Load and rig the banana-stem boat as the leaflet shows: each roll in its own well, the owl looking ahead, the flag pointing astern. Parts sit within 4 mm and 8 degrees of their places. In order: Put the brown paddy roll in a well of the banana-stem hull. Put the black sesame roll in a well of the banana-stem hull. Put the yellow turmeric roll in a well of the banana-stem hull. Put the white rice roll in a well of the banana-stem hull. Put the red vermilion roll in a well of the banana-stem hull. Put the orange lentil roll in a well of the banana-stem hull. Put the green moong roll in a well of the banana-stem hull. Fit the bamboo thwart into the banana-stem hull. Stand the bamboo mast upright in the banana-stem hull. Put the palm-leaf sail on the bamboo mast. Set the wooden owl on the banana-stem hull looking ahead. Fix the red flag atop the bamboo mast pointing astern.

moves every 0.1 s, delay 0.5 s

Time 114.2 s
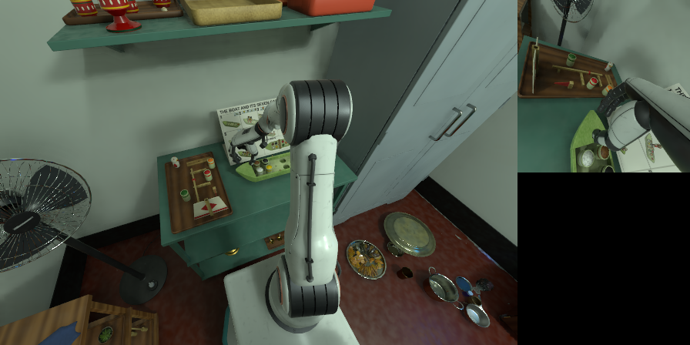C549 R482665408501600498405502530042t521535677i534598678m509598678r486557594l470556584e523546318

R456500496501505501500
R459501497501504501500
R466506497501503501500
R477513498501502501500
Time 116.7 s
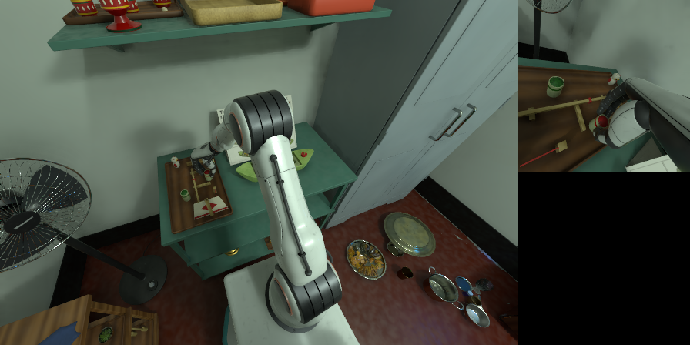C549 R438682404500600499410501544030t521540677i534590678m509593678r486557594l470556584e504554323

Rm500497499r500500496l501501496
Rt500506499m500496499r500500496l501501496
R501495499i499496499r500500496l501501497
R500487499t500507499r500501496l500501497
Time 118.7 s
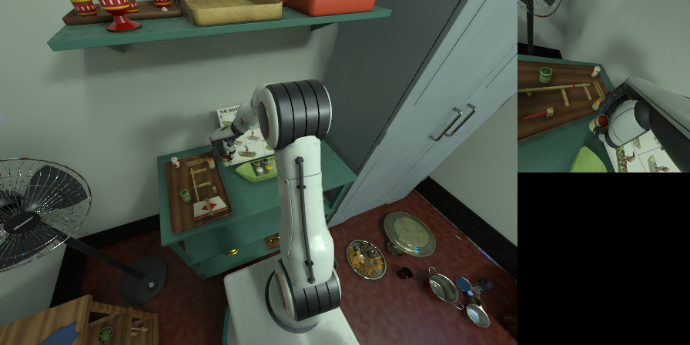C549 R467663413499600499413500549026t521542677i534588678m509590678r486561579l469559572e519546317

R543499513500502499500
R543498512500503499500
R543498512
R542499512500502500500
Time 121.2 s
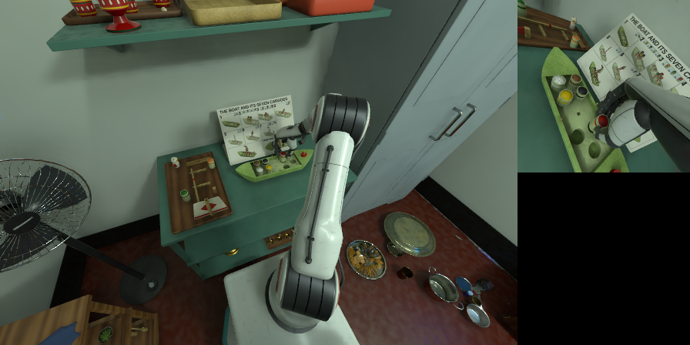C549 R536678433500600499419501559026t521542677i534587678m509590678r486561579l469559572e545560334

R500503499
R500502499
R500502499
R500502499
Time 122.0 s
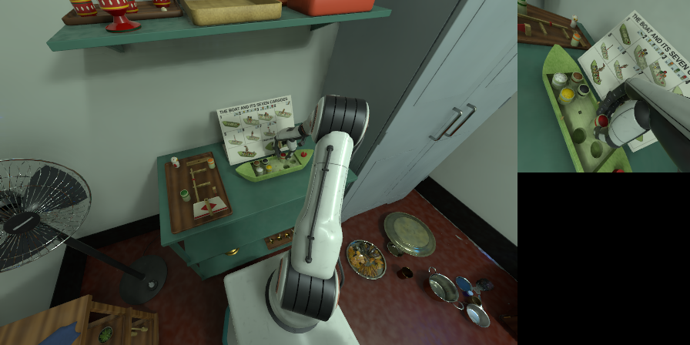C549 R536680433500600499419501559026t521542677i534587678m509590678r486561579l469559572e545561334

Rt500505499i500498499m500498499
R499499499t500501500i500499500m500499500
Rt500499500i500501500m500501500
Rt500498500i500502500m500502500
Rt500498500i500503500m500503500
Rt500497500i500503500m500503500
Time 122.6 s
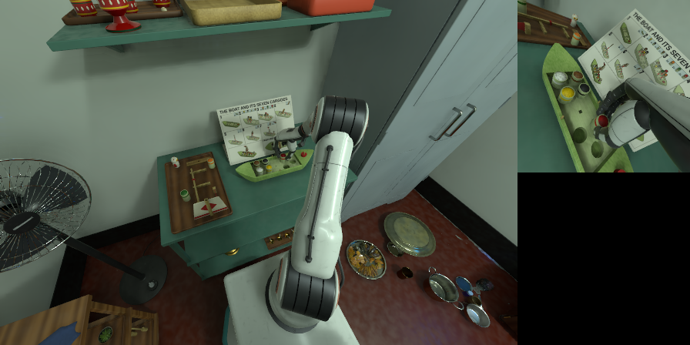C549 R536681433500600499419501559026t521542677i534587678m509590678r486561579l469559572e545562335

Rt500494500i500508500m500506500r500500504l500498504
Rt500496500m500504500r500498505
Rr500497510l501498508
Rl501499506
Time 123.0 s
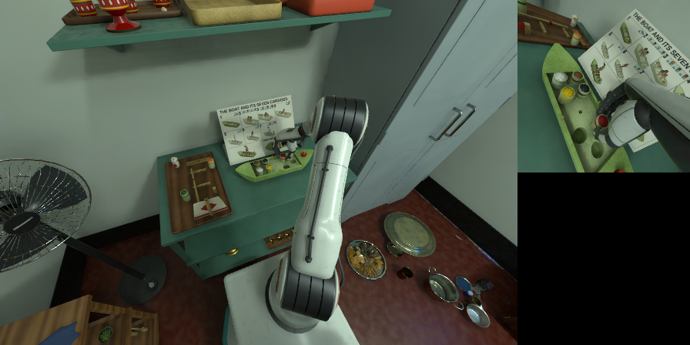C549 R536681433500600499419501559029t521540677i534589678m509592678r486561579l469559572e545562335

Rr500500505
Rr500500503l500500502
Rr500500503l500500503
hold
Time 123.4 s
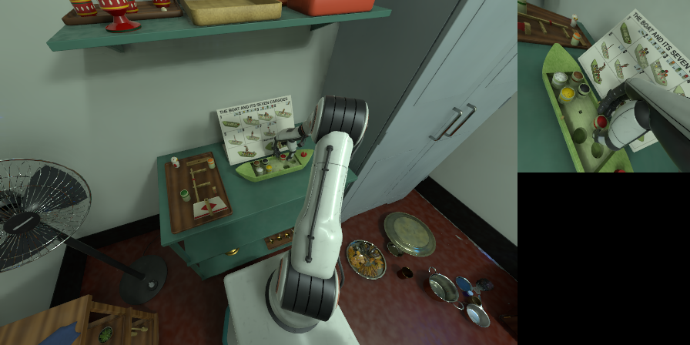C549 R536681433500600499419501559041t521535677i534596678m509598678r486560583l469557575e545562335

Rr500499502l501499502
R500495499
R499487499
R499478499
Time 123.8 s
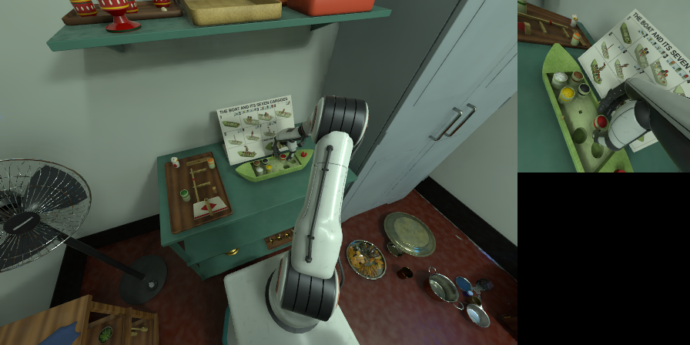C549 R536681433500600499419501559042t521535677i534598678m509598678r486558591l470556582e545562335

R500471499
R496470499
R487472498
R475481497500499500500
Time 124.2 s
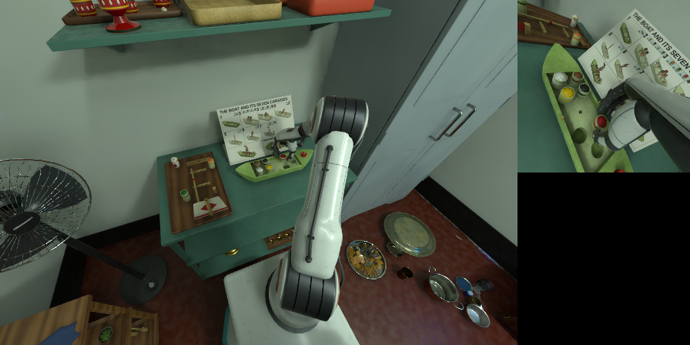C549 R536681433500600499419501559042t521535677i534598678m509598678r486557594l470555585e545561335

R464491496500498500500
R457498497500497500500
R455500497500497500500
R455500496500498500500
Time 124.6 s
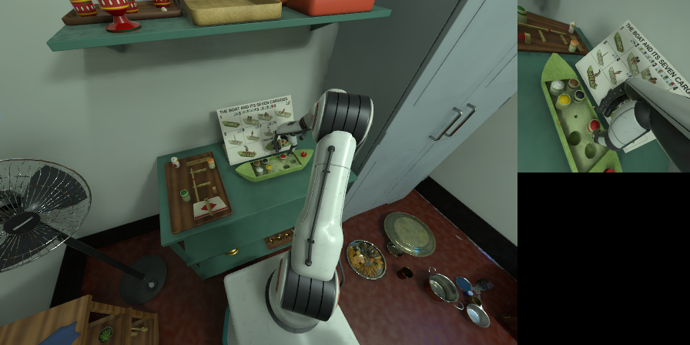C549 R535670433500600499419500559042t521535677i534598678m509598678r486557594l470555585e544557331

R455499494500498500500
R456499493500498500500
R456499494501497501500
R456499495501497501500
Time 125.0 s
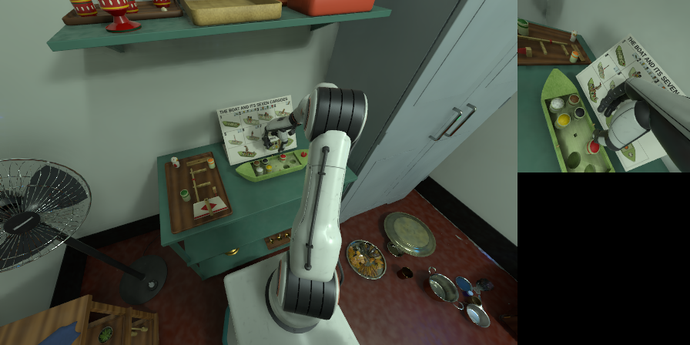C549 R521665432500600499418500557042t521535677i534598678m509598678r486557594l470555585e538554328

R457500495
R456500495500498501500
R454499496500497501500
R453498496
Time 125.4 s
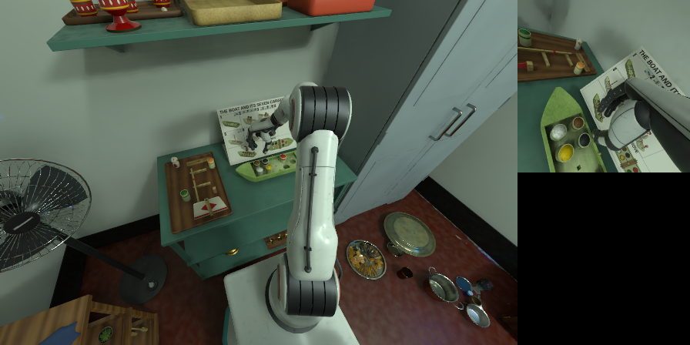C549 R502666430501600499416502554042t521535677i534598678m509598678r486557594l470555585e530552327

R455498496501498500500
R456498496501497501500
R456499497
R456500497500498501500
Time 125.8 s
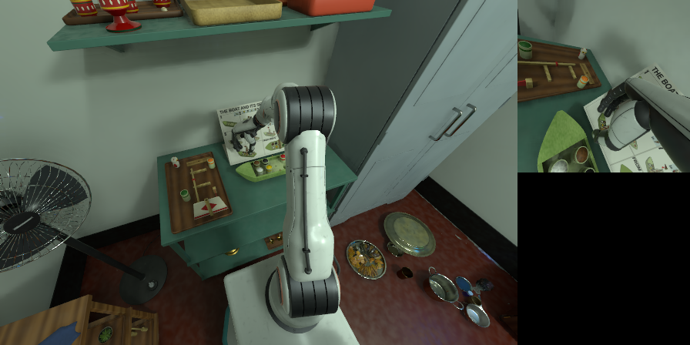C549 R480666428501600499414501551042t521535677i534598678m509598678r486557594l470555585e521553328

R455501496501497501500
R461505496
R472510497501499501500
R483516498
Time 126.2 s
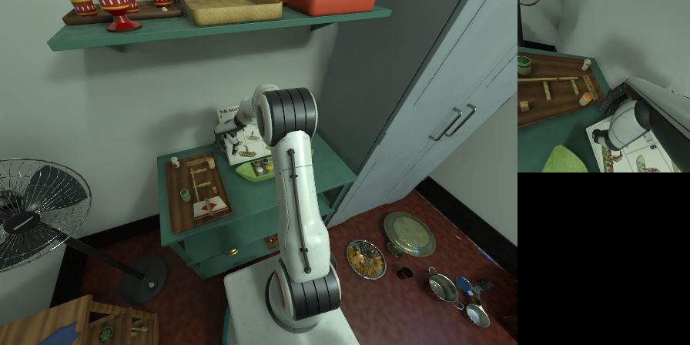C549 R460666427501600499412501548042t521535677i534598678m509598678r486557594l470555585e513555328

R493522499
R499523499
R501522499500500501500
R501518500
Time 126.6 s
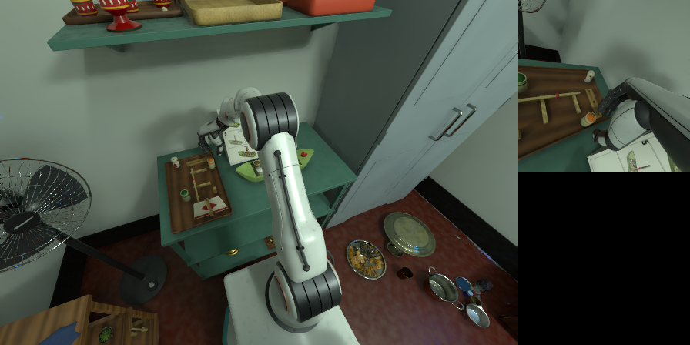C549 R444667426501600499411501545042t521535677i534598678m509598678r486557594l470555585e508558330

R501513500
R501507499
hold
hold
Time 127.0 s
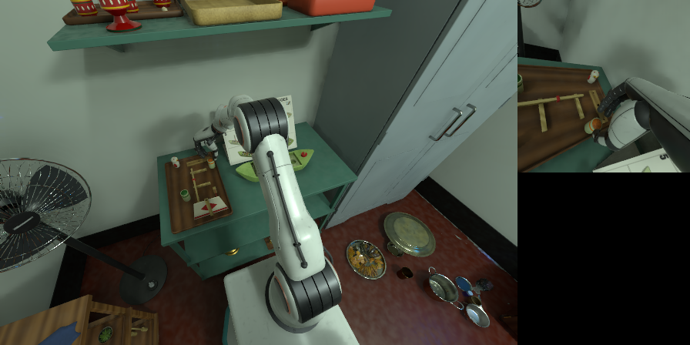C549 R439677426501600499410501545042t521535677i534598678m509598678r486557594l470555585e504563333

hold
hold
hold
hold
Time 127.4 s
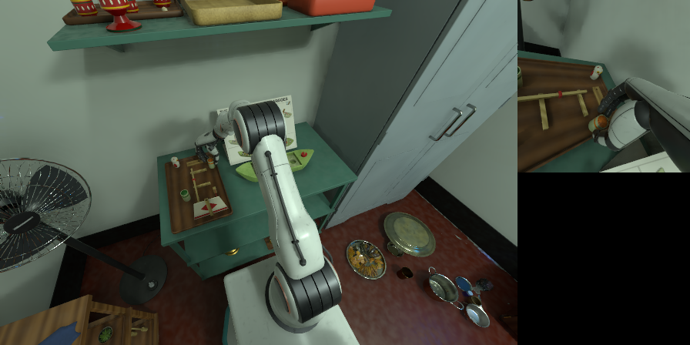C550 R436679423500600499410501544042t521535677i534598678m509598678r486557594l470555585e502562332

hold
Rt500506500i500495500m500495500
hold
Rt500506500i500494500m500495500
Rt500505500i500494500m500495500
Rt500505500i500494500m500495500
Rt500500499i499494500m500499500
Rt500503499i499499499m500498499
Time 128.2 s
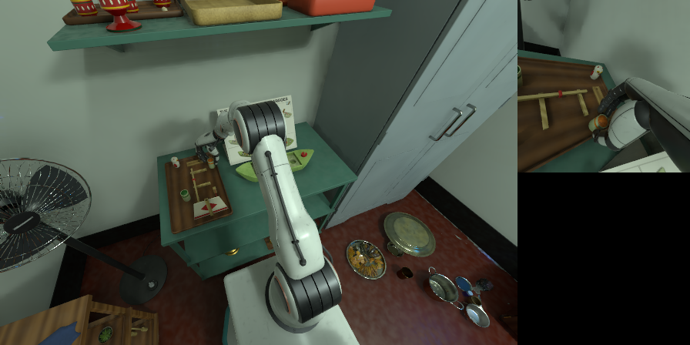C549 R439682426500600499410501545040t521536677i534597678m509597678r486557594l470555585e504565335

Rt501507498i499498499m500497498r500500498l500500499
Rt501512498i500497499m500495499r500500496l500500496
Rt501510498i500497499m500496499r500500496l501500496
Rr500500496l501501496
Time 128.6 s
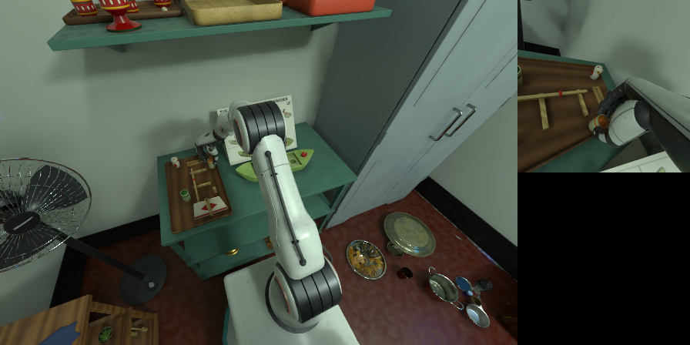C549 R439682426500600499410501545028t521541677i534589678m509591679r486557594l470555585e504565335

R501495499i499496499m499495498r500500496l501501496
R501488498r500500496
R502478498r500501496l500501497
R503471496m500495498r500501496l500501497
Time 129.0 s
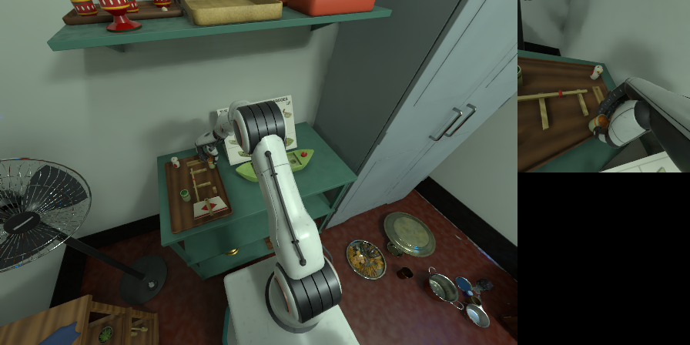C549 R439682426500600499410501545026t521542677i534588678m509591678r486557592l470555583e504565335

R505467495t500509498r500501496l500501497
R508465494t500510498i499495499r499501496l500501497
R517471494500502500500t500511498m500494498
R530483494500505499500r499502498l500501498
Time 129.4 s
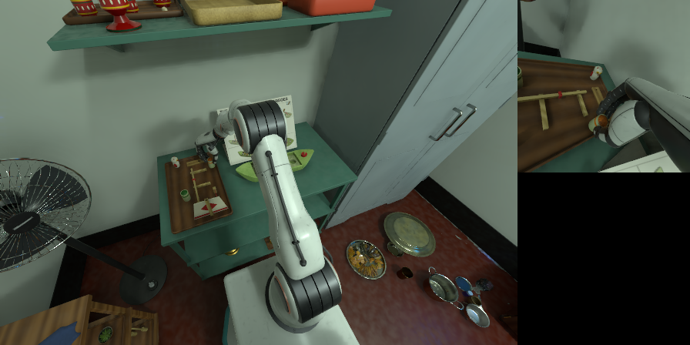C550 R436677423500600499410500544026t521542677i534588678m509591678r486557587l471556578e502561331

R540493494499508500500t501511497l500501499
R543497493499508500500i499495498r500502499
R544497493499508499500
R544497493499508499500
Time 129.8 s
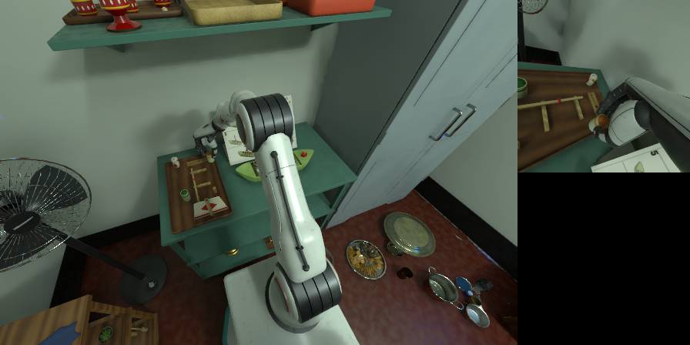C549 R441665423500600500411500545026t521542677i534588678m509591678r486558581l470558573e508555326

R545497494499508499500
R545498497500508499500
R545499502500507499500
R546501505499507499500
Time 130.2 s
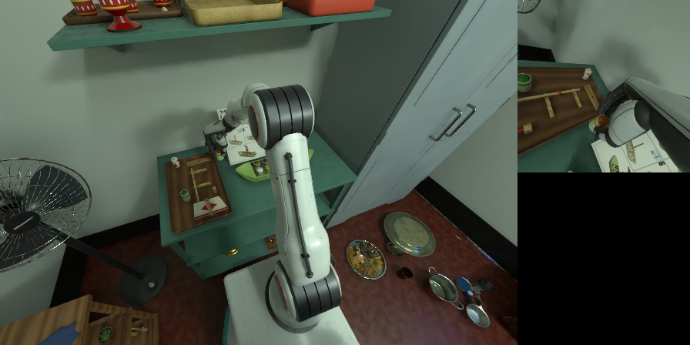C549 R456662421500600500416500554026t521543677i534588678m509591678r486560580l469559572e514550322

R546501507499507499500
R546500507500507499500
R545499507500507499500
R545499507500507500500
